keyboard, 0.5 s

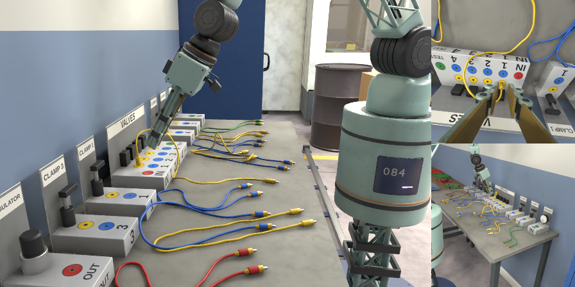R -164 276 898, -49 87 5, -12 -2 -99, 24. Camera 1249, 0 31 95, 100 1 0

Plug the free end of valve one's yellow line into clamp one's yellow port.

> d83 r40 s11 k14 e2 l15
